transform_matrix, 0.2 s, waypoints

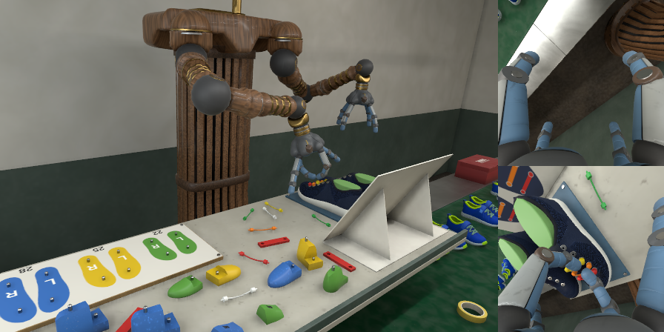R 500 63 108, 29 24 -93, -95 -4 -31, 8, tips 0 -13 163, 146 0 157, 0 14 163, -146 0 157. L 267 605 220, 0 0 -100, 0 -100 0, 195, tips 0 110 179, 110 0 179, 0 -110 179, -110 0 179. Base. Camera 1336 -947 557, -74 60 -31, 62 79 4
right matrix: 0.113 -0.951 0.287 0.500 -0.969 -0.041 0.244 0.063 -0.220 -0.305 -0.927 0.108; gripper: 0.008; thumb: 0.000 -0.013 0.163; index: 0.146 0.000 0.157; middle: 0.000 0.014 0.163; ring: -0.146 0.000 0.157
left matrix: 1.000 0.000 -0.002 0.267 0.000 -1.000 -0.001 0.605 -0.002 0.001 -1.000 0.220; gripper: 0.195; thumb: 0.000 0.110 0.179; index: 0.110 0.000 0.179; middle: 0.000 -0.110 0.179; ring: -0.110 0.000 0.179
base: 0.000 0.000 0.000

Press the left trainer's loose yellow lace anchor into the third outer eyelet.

right matrix: 0.113 -0.951 0.286 0.501 -0.969 -0.042 0.244 0.061 -0.220 -0.305 -0.927 0.105; gripper: 0.000; thumb: 0.000 -0.007 0.163; middle: 0.000 0.009 0.163; ring: -0.146 0.000 0.158
left matrix: 1.000 0.000 -0.003 0.267 0.000 -1.000 -0.002 0.605 -0.003 0.002 -1.000 0.220
